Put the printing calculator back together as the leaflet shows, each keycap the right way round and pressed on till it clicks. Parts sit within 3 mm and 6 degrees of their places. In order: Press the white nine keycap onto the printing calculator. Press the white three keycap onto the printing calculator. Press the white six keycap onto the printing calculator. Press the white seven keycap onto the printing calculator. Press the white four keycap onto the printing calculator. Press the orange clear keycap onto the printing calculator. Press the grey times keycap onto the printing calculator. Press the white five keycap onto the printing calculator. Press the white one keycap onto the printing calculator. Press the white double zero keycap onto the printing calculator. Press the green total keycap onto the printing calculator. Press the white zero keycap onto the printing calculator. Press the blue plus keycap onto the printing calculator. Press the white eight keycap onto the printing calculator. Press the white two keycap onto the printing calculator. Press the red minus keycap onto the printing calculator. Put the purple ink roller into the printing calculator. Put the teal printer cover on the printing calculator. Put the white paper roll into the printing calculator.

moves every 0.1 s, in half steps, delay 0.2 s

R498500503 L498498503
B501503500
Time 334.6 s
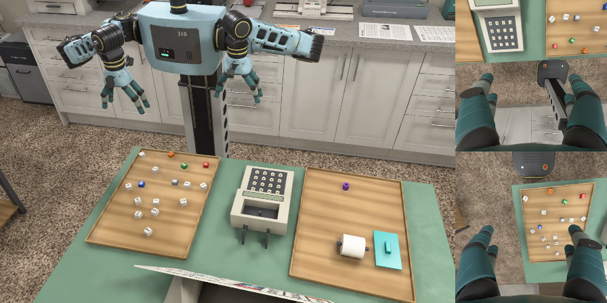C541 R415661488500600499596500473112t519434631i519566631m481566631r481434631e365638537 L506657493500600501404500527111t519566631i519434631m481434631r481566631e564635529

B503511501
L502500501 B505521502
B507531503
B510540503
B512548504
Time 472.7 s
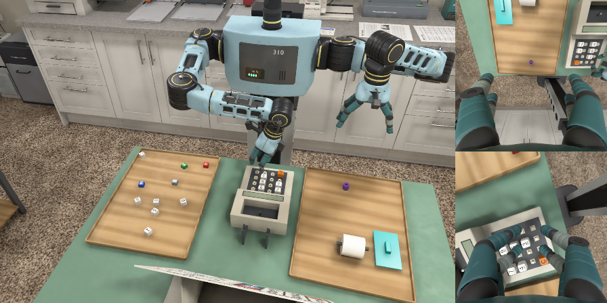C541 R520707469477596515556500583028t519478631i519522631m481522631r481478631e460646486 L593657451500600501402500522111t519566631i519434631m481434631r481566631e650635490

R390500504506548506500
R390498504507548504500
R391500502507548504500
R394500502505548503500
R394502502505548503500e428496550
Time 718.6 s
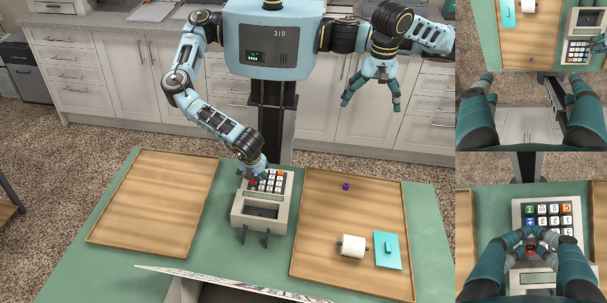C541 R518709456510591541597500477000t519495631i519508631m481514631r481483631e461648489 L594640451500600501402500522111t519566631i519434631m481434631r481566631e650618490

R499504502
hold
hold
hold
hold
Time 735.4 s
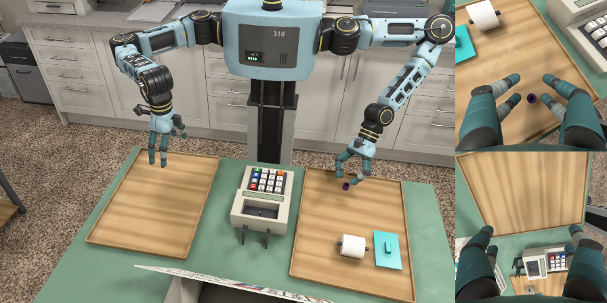C541 R455672447500600500535500594112t519434631i519566631m481566631r481434631e419627514 L592715454459577452424500565033t519525631i519476631m481475631r481524631e660624523

hold
L499504502
L499508502
L499510502
L501510503
hold
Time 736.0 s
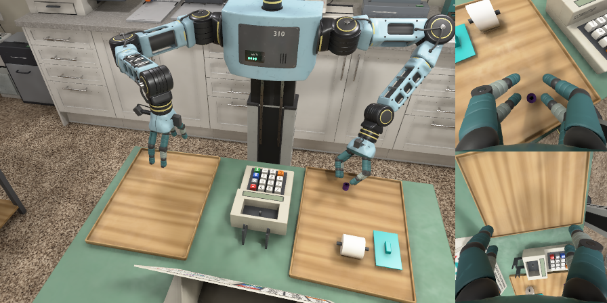C541 R455672447500600500535500594112t519434631i519566631m481566631r481434631e419627514 L592715454459577452424500565033t519525631i519476631m481475631r481524631e660625522

L500504500
hold
hold
hold
hold
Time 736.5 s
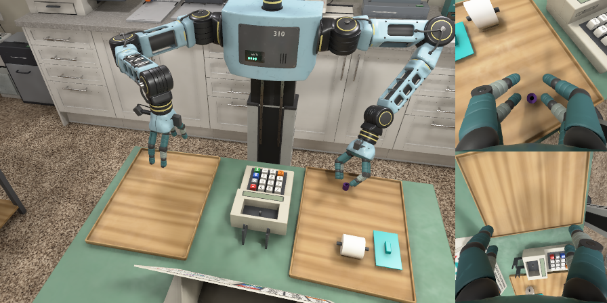C541 R455672447500600500535500594112t519434631i519566631m481566631r481434631e419627514 L593717454459577452424500565033t519525631i519476631m481475631r481524631e660625522

hold
L499502502
L499508502
L498514503
L500518504
L500522504
L501524503
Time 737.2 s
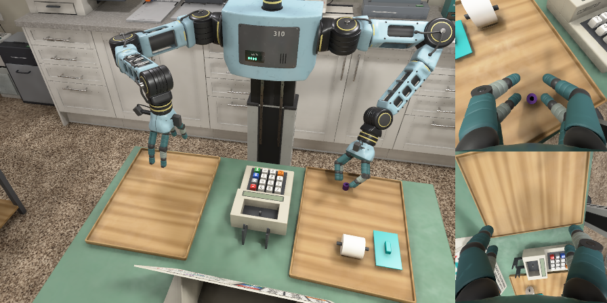C541 R455672447500600500535500594112t519434631i519566631m481566631r481434631e419627514 L592719454459577452424500565033t519525631i519476631m481475631r481524631e660626521

L499522502
L499516502
L499510502
hold
hold
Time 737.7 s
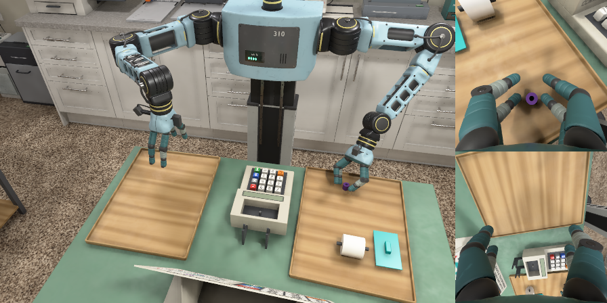C541 R455672447500600500535500594112t519434631i519566631m481566631r481434631e419627514 L592723454459577452424500565033t519525631i519476631m481475631r481524631e659629519

hold
hold
Lt500495500i500505500m500505500r500495500
hold
Lt500495500i500505500r500495500
Lt500495500i500505500m500505500r500495500
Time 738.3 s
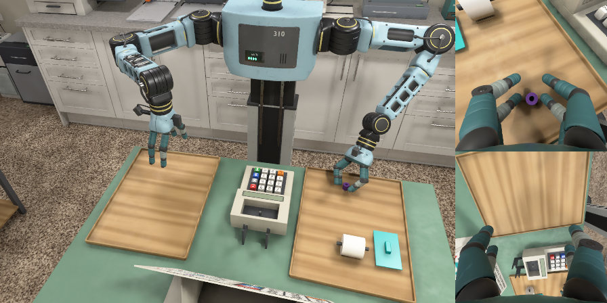C541 R455672447500600500535500594112t519434631i519566631m481566631r481434631e419627514 L592723454459577452424500565027t519522631i519479631m481478631r481521631e659629519

Lt500495500i500505500m500505500r500495500
Lt500495500i500505500r500495500
Lt500495500i500505500m500505500r500495500
Lt500495500i500505500m500500501r500499500
Lt500495500i500505500m500499500r500501500
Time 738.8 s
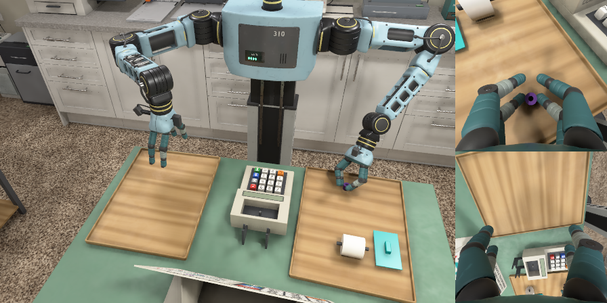C541 R455672447500600500535500594112t519434631i519566631m481566631r481434631e419627514 L592723454459577452424500565012t519514631i519485631m481483631r481516631e659629519

Lt500495500i500505500m500500499r500500499
Lt500495500i500505500m500500499
Lt500495500i500505500
Lt500499500i500501500m500501500r500499500
Lt500498498i500505497m500507498r500494498
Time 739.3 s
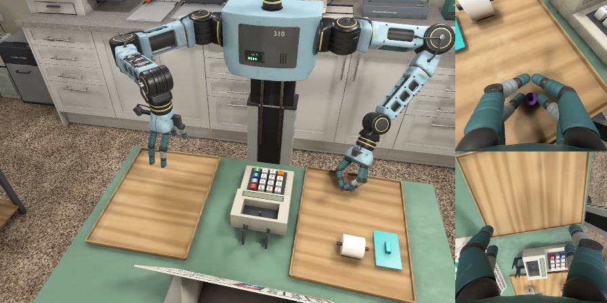C541 R455672447500600500535500594112t519434631i519566631m481566631r481434631e419627514 L592723454459577452424500565000t519507631i519492631m481483631r481516631e659629519

Lt500495497i500510495m500511496r500489496
Lt500493496i500512494m500513495r500487495
hold
Li500510495
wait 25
L500494504t500495498i500509496m500511496r500489496
L500488504t500496499i500508497m500510497r500491497
L501476503i500506497m500509497r500492497
L500464500t500497498m500508497
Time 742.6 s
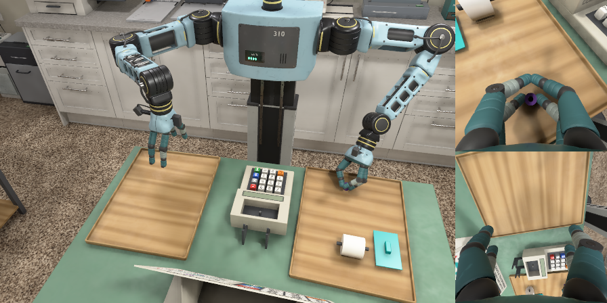C541 R455672447500600500535500594112t519434631i519566631m481566631r481434631e419627514 L592723454459577452424500565000t519506630i519494630m481485630r481515630e659629519

L492450498t500497499i500505498m500507498r500493498
L481440493
L457444481500496500500t500497499r500494498
L434454470500492500500i500505498m500506498
L416464461500486500500
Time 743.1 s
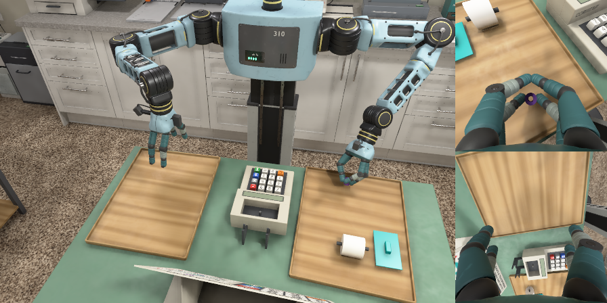C541 R455672448500600500535500594112t519434631i519566631m481566631r481434631e419627514 L591714453459577452424500565000t519506630i519494630m481484631r481515631e660625522

L409470457497482501500t500498499i500504498
L405472457497480501500
L401476459497480501500
L400478461497480501500r500494498
L400480461499480502500e428512368
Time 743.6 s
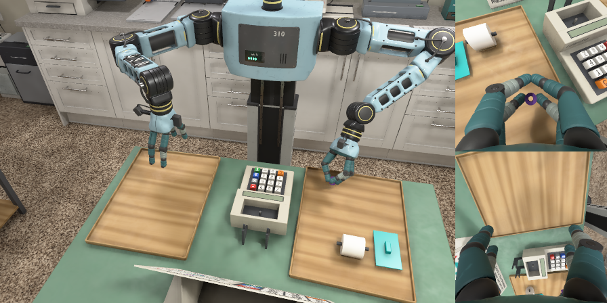C541 R455672447500600500535500594112t519434631i519566631m481566631r481434631e419627514 L574708445464578448418500557000t519507630i519494630m481484631r481515631e655631501

L400478461499480502500e416510375
Re500494500 L399476458500480500500
L399476458498480499500
L401480459498480499500
L400486461500480500500
